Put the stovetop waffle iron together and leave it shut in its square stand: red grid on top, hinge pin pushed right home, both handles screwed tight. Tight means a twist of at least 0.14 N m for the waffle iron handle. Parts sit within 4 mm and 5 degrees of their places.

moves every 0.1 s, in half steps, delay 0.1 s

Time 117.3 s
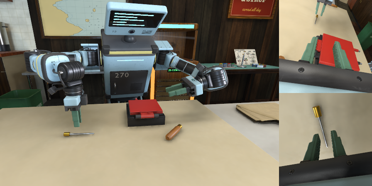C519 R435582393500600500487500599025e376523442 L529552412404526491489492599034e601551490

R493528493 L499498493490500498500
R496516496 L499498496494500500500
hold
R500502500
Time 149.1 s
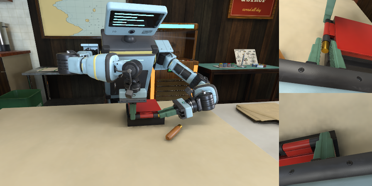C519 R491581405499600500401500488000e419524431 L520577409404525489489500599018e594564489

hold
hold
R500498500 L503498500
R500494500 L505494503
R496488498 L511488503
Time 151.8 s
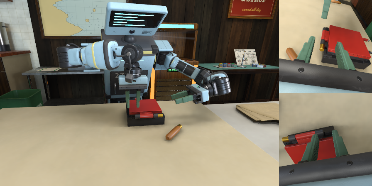C519 R492566403500600500401500488030e420517431 L536560411404525488488500599044e602556493

R489500494500502500500e493490501 B498499506
R488500495500504500500e492498499 B498499508
R486500494500504500500e489502499 B497499509
R485500492500504500500 B497499510
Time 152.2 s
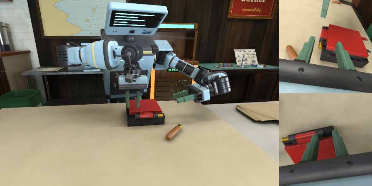C519 R492565403500600500401500488030e420516431 L538560413404525487486500599044e602555496

R483498493500504500500 B497498511
R482500492500506500500 B496498512
R479500489500506500500 B496498513
R478500490500506500500 B496498515
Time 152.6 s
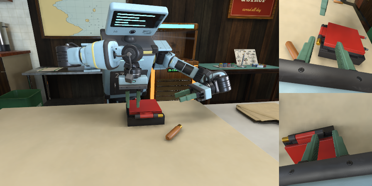C519 R492566403500600500401500489030e420517430 L542560417405525483482500598044e602556502

R477500489500506500500 B495497516
R475500487500506500500 B495497516
R474500489500506500500 B495497517
R472500487500506500500 B494497518
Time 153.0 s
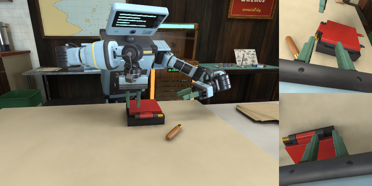C519 R492565403500600500401500488030e420517429 L546560422406525478478500597044e603556509

R472500487500508500500 B494497519
R470500487500508500500 B494497520
R468500485500508500500 B494497521
R467500484500508500500 L500500500 B494497521
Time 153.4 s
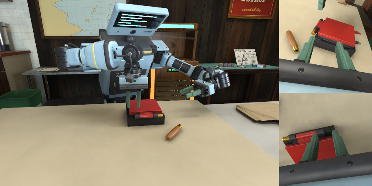C519 R492565403500600500401500488030e420517428 L552560429407525472472500596044e603556519

R467500484500508500500 B493497522
R465500485500510500500e472492501 B493496522
R465500485500510500500 B493496523
R463500482500508500500 B493496523
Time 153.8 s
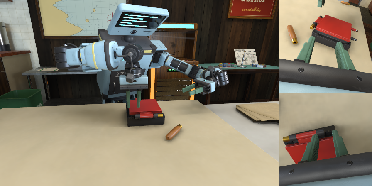C519 R492565403500600500401500488030e419517427 L557560437409525466465500594044e602555530

R463502482501508501500 B493496524
R464500484500510500500 B493496524
R464500484500510500500 B493496524
R463500482500510500500 B493497524
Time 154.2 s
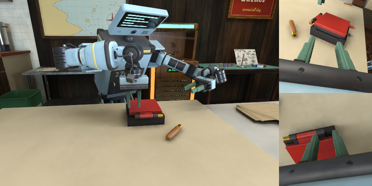C519 R493566403500600500401500488030e419517425 L563560446412525460458500591044e600555542

R463500482500510500500 B492497524
R464500484499510501500 B492496524
R464498484499508501500 B493496524
R463500482500508500500 B493496524
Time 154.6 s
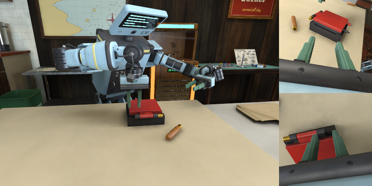C519 R493565404499600500401499488030e419518424 L567560456415525453452500587044e598555555

R464502481500510500500 B493496524
R466500482500510500500 B493496524
R464498484500508500500e472492501 B493496524
R464500484500508500500 B493496523
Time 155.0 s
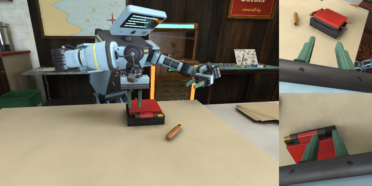C519 R493565403500600500401500488030e419519422 L571560465419525447445500584044e594555566

R467500484500510500500 B493497522
R467500484500510500500 B493497522
R468500485500508500500 B493497522
R468500485500508500500 B494496521
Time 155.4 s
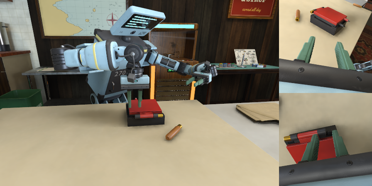C519 R494565403500600500401500488030e419518421 L574560475423525441439500580044e590556577

R470500484500508500500 B494496520
R471502486500508500500 B494497519
R472500487501506501500 B494498518
R474498489500506500500 B495497517
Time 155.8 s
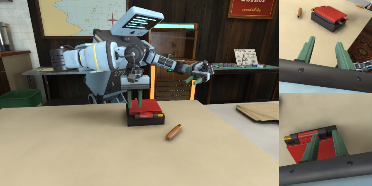C519 R494566403500600500401500488030e419519420 L576560482426525437435500576044e586556587

R477500489500506500500 B495497517
R477502486500506500500 B495498516
R478500487500506500500 B496498515
R479498492500506500500 B496498513
